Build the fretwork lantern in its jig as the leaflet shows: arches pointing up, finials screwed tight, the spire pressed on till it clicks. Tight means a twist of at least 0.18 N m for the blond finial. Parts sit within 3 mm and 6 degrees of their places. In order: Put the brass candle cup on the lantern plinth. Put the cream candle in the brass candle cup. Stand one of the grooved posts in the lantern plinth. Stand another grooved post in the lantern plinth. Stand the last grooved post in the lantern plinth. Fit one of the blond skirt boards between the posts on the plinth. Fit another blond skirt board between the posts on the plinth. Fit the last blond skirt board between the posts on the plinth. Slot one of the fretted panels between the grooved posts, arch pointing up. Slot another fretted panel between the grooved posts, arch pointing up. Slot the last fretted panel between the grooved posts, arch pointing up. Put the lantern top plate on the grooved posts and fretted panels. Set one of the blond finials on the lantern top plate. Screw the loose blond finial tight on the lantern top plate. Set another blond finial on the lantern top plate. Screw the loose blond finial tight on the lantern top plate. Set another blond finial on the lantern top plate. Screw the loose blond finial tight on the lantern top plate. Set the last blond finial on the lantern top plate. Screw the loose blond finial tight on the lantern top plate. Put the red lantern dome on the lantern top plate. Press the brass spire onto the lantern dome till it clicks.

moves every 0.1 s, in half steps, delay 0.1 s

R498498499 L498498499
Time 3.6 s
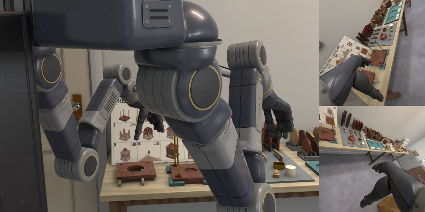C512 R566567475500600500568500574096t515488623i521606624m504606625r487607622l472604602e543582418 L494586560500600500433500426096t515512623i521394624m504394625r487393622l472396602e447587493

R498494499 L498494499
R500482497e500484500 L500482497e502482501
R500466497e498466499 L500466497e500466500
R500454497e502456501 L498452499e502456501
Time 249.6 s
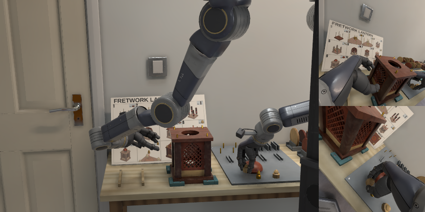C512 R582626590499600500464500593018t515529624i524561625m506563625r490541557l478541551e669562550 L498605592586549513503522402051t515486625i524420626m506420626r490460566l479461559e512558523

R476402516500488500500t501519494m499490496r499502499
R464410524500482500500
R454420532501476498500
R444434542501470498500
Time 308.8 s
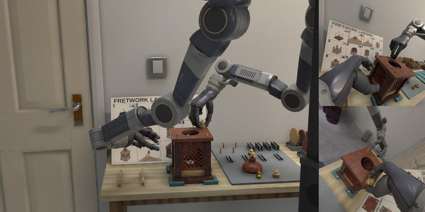C512 R544595618500600500404500472018t514530624i525562625m507564625r490540561l479540555e627566582 L498605592586549513503522402051t515486625i524420626m506420626r490460566l479461559e512558523

R501498498502566501500t505524492i497489496m499489495r500501497l500500498
R501498498500566500500t505526491i497488496m499488495l500501498
R501498498500564500500t505520493i498490497m499490496r500501498l500501498
R502498501500564500500t505518495i498492498m500491497
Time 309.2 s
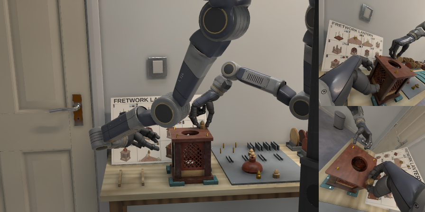C512 R544595617500600500402500521017t513530624i524562625m506564625r490541558l479541552e630569571 L498605592586549513503522402051t515486625i524420626m506420626r490460566l479461559e512558523

R502498501500566500500r499501499l500501499
R502498501500566500500t506521493i498490497m500490496l500501499
R502500501501566498500t506524492i498489496m499489495r500501499
R503500503501552498500t507526491i498489496m499487494r500501499
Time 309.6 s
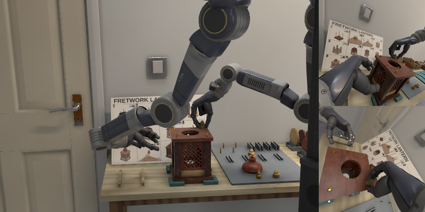C512 R544595617500600500423500564017t513530624i524561625m507564625r490542557l478542551e630570567 L498605592586549514503522402051t515486625i524420626m506420626r490460566l479461559e512558523

R503500500500494500500
hold
Rt508526490r500501500
hold
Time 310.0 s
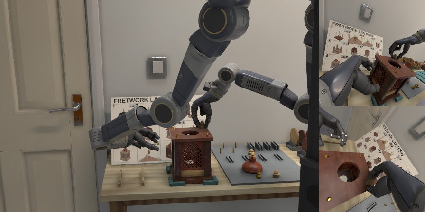C512 R544595617500600500426500567017t514530624i524561625m506564625r490542556l478542551e630570567 L498606592586549513503522402051t515486625i524420626m506420626r490460566l479461559e512558523

hold
R500498500500514500500
R499496502502526501500t507531487i497486494m499484493
R499496502502530501500t508533486i497485494m499484492
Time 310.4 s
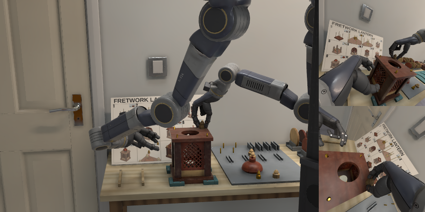C512 R544595617500600500430500572017t513530624i524560625m506564625r490543556l478542551e629570567 L498605592586549514503522402051t515486625i524420626m506420626r490460566l479461559e512558523

R502496501502530501500
R502496501500532500500t511533485
R502498501500532500500
R502496501500532500500
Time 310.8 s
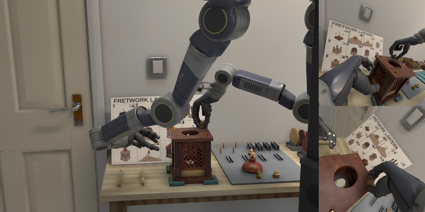C512 R544595617500600500448500585015t511531624i525560625m506563625r490543556l478542551e627570568 L498606592586549513503522402051t515486625i524420626m506420626r490460566l479461559e512558523

R502496501502528501500
R502496504502518501500
R503496503t513533486
hold
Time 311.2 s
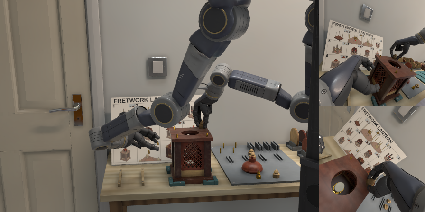C512 R544595617500600500461500592015t511531624i525559625m506564625r490543556l478542551e626569569 L498605592586549514503522402051t515486625i524420626m506420626r490460566l479461559e512558523

hold
R503498503500510500500t514533485m500483492
R503498503500516500500
R502498501500518500500
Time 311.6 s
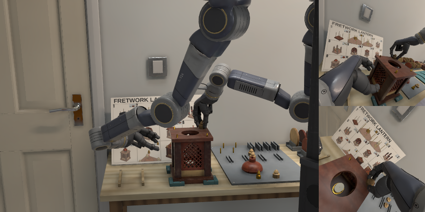C512 R544595617500600500466500594015t511531624i525559625m507564625r490543556l478542551e625569570 L498605592586549514503522402051t515486625i524420626m506420626r490460566l479461559e512558523

R500496503499518502500t515533485i496486494
R500496503499512502500
hold
hold
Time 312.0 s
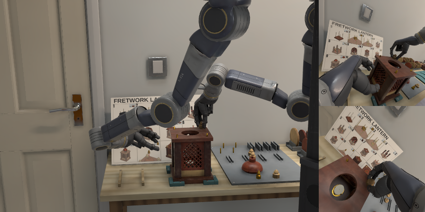C512 R544595617500600500474500596016t512531624i525559625m507564625r490543556l478542551e623569571 L498605592586549513503522402051t515486625i524420626m506420626r490460566l479461559e512558523

R503500500500500500500t516534485
hold
hold
hold
R503500500500500500500
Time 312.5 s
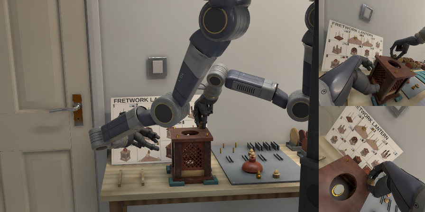C512 R544595617500600500473500596016t514530624i525559625m507564625r490543556l478542551e624569571 L498605592586549514503522402051t515486625i524420626m506420626r490460566l479461559e512558523

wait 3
Rt510525491i497490497m499487495
Rt503507498i499497499m499496499
Rt500499500i500501500m500501500
Rt500498500i500502500m501502500
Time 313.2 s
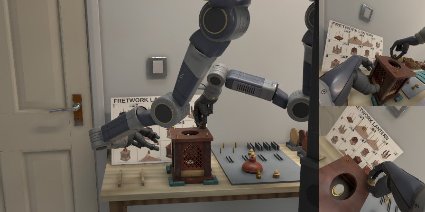C512 R544595617500600500472500596019t514529624i525560625m506564625r490543556l478542551e624569570 L498606592586549514503522402051t515486625i524420626m506420626r490460566l479461559e512558523

Rt501497500i500503500m501503500
Rt501496500i500505500m500504500
Rt501493500i500509500m500508500r500500503l500499501
Rt500496500i499508500m499504500r500499504l501498505
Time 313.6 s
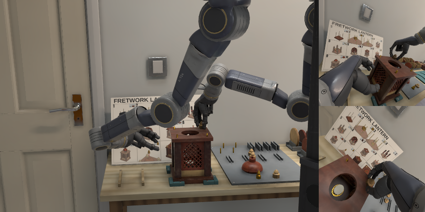C512 R544596618500600500473500596029t515524624i525567625m507570625r490543557l478542551e624569570 L498606592586549513503522402051t515486625i524420626m506420626r490460566l479461559e512558523

Rt500498500r500496505l500498504
R501498498i499501500r500498505l501499506
Rt500501500r500500504
Rr500501503l501500504
